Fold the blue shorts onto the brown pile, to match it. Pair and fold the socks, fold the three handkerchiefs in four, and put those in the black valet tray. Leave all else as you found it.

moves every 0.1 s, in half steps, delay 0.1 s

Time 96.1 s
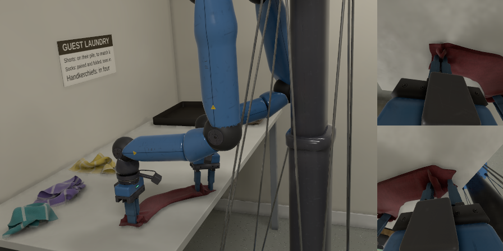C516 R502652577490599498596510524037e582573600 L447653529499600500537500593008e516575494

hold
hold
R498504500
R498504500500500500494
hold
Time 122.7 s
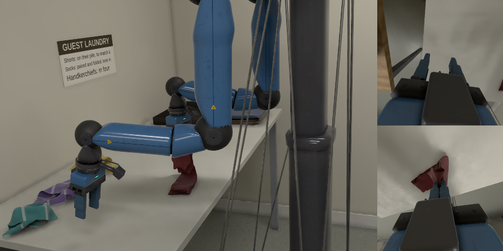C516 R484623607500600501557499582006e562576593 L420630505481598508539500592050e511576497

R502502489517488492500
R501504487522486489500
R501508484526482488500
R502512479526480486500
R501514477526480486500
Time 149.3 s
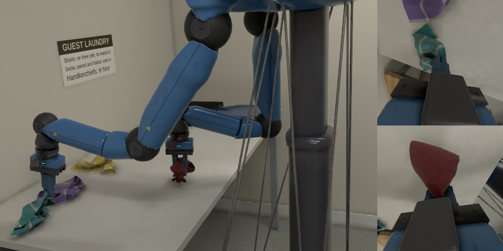C516 R482640589494600502600506493022e563602593 L379629544482598507595519477002e464586514

R493466534505474503500 L509418492508500519500
R489470537505472503500 L509420494508500519500
R486474540507470503500 L511424496508500521500
R481476545507468505500 L514424497511500522500
R473476548507466505500 L518422498511500522500
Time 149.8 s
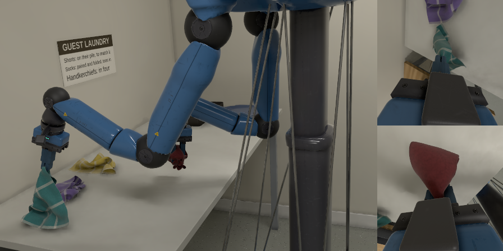C516 R480632598490599504598509517021e560602593 L382609542466593514591536479002e470590511

R470478551509466504500 L518422498509500523500
R466480554509468504500 L518426500509500523500
R464482554509468504500 L517430503511500522500
R463484550509466504500 L519434502510500520500
R464486544509466502500 L519440504508500519500
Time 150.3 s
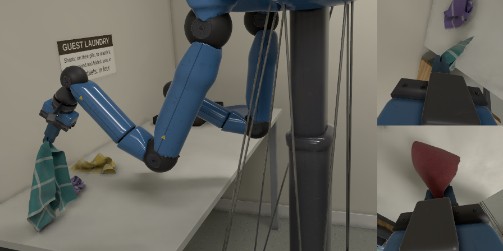C516 R472626612484598507587511547021e552601595 L387588542447582522580557484002e475593509

R465488540508466500500 L518444507506500517500
R467488537508466500500 L519446510505500515500
R466488536508468500500 L522450516507500513500
R464488534510468500500 L524452519507500513500
R466490534511468502500 L525456521505500513500
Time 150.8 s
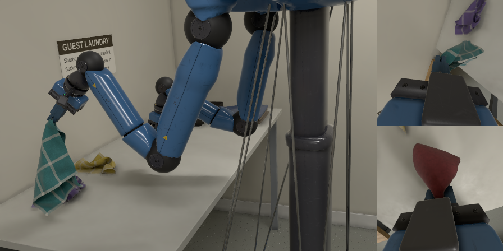C516 R461622625480598509565507576021e542600599 L393570545433569528569571488002e476594511

R469492529509468502500 L523462524504500511500
R470494525508472500500 L521466524504500509500
R477496519506478499500 L518474519504500507500
R484496513504486499500 L513484512503500505500
R491498506502492502500 L506492507
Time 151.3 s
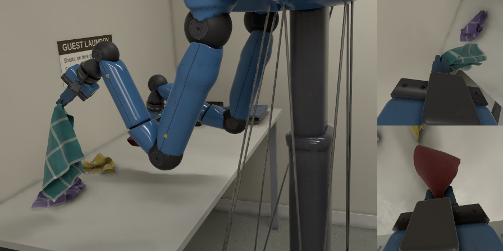C516 R453620632477597510542501591021e534598602 L399560551427561530562578492002e478593514

hold
hold
L502500500500500502500
hold
L500498500
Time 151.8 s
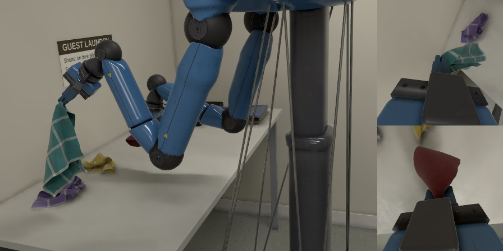C516 R451620633476597510538500592021e534597603 L399559552426560531560579492002e478594515

hold
hold
hold
hold
hold
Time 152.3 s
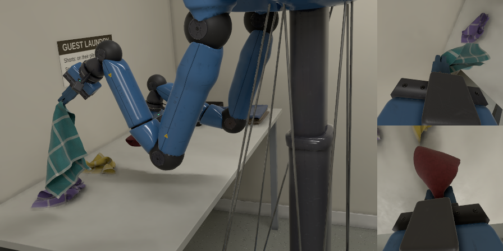C516 R451620633476596510538500592021e534597603 L399559552426559531560580492002e478594515

hold
hold
hold
hold
hold
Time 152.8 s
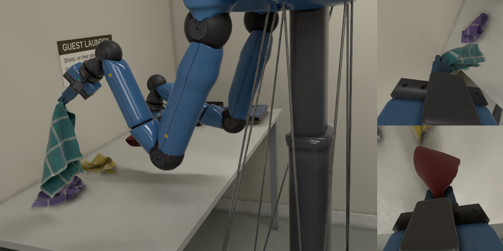C516 R451620633476596510538500592021e534597603 L399559552426559531560580492002e478594515

hold
hold
hold
hold
hold
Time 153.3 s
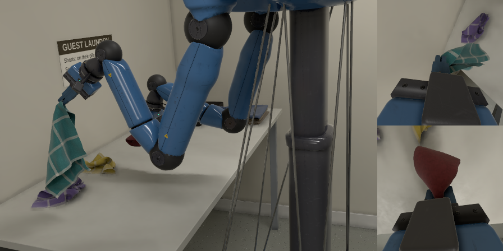C516 R451620633476596510538500592021e534597603 L399559552426559531560580492002e478594515

hold
hold
hold
hold
hold
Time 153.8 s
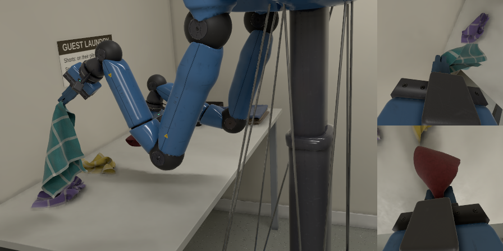C516 R451620633476596510538500592021e534597603 L399559552426559531560580492002e478594515

hold
hold
hold
hold
hold
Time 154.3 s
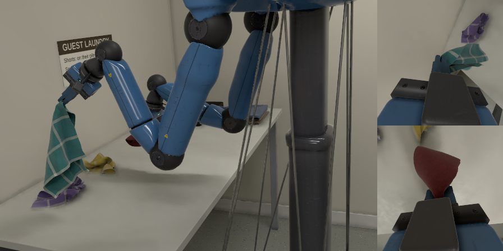C516 R451620633476596510538500592021e534597603 L399559552426559531560580492002e478594515

hold
hold
hold
hold
hold
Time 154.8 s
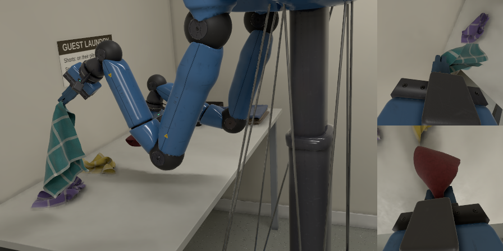C516 R451620633476596510538500592021e534597603 L399559552426559531560580492002e478594515

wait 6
R500500500500500500493
hold
hold
R502498500500500500504
hold
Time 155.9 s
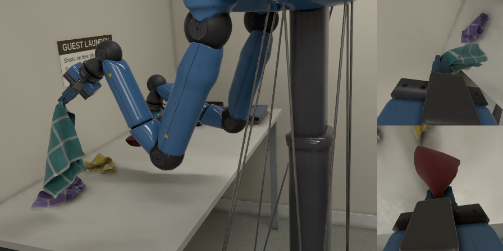C516 R451620633476597510539500592019e534597603 L399559552426559531560580492002e478594515

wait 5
B500499500
B501497500
B501495499
L500500502 B501494499
B501493499
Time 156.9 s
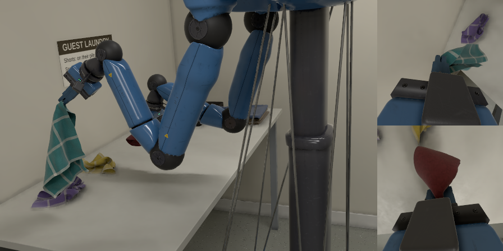C516 R452620634476597510539500592019e534597604 L400559552426559531560580492002e479594516

B502492499
B502491499
B501491499
B501491499
B502490499
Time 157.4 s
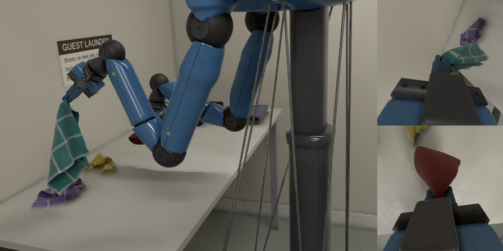C516 R454620639476597510539500592019e536597608 L401559558426559531560580492002e480594520

B502490499
B502490499
B502491499
B501492499
B501493499
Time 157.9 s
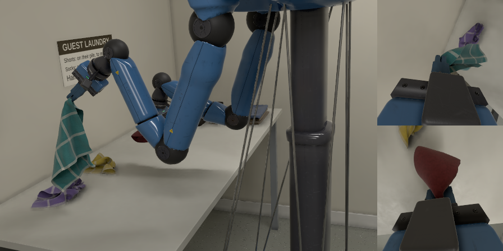C516 R456620645476597510539500592019e538597614 L403559564426559532560580492002e481594526

B501494499
B501495499
hold
B501498500
B501498500
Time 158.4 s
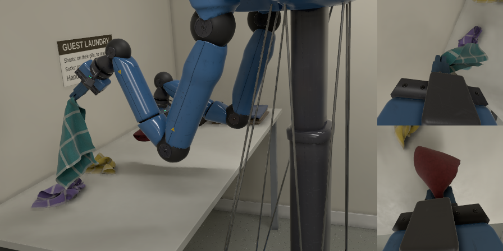C516 R457620648476597510540500592019e539597616 L404559567426559532560580491002e482594529

B501494499
B502487498
B503479498
B505472497
B506466495
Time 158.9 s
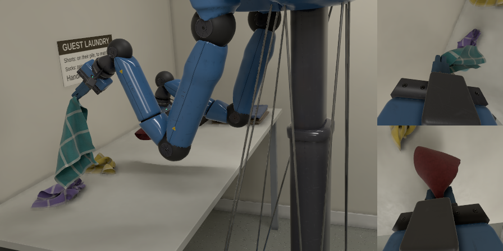C516 R459620653476597511540500592019e541597622 L405560572426559533560580492002e484594535

B507460495
B508454495
B510449494
B510444493
B510440492
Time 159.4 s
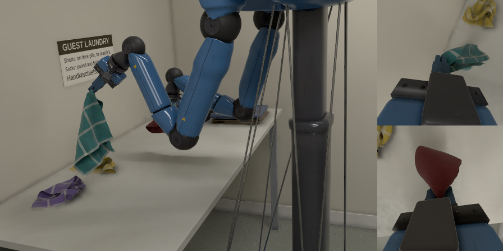C516 R468620678476597511542500591019e549597645 L413559598427559534560580490002e491594559

B511437492
B512434492
B512432492
B512431491
B512431491
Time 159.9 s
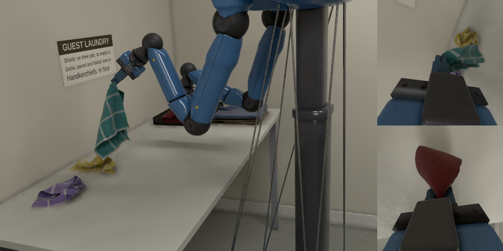C516 R483620715477597512545500589019e563597680 L426559638428559536559580488002e502594596

B512431492
B512433492
B511435492
B511438492
B510441493
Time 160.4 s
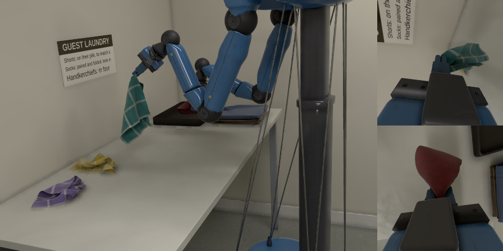C516 R501620755477597512548500588019e579597716 L441559679429559538559580486002e516594634

B510445493
B509450494
B508455494
B507461495
B506468496
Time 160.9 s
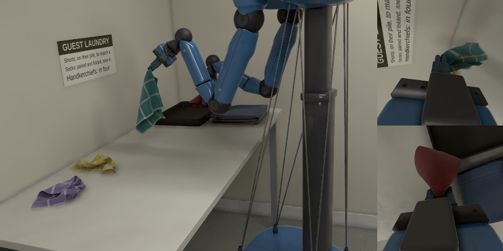C516 R514620782477597513550500587019e593597744 L452559708430559540559580485002e527594663

B505475497
B503481498
B502488498
hold
hold
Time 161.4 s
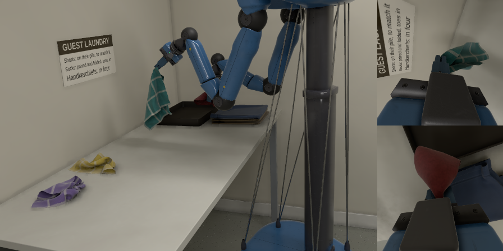C516 R522620798477597513551500586019e599597756 L459559724430559541558580484002e532594676

B500500500
B500498500
B500497500
B501497500
B501497500
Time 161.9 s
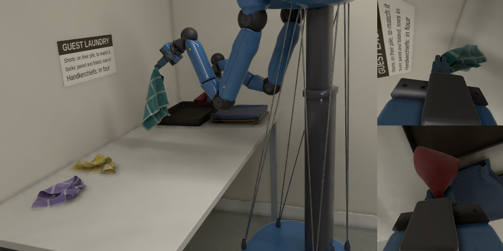C516 R522620798478597513551500586019e599597757 L459559724431559541558580484002e532594677

B501496500
B501495499
B501495499
B501495499
B501494499
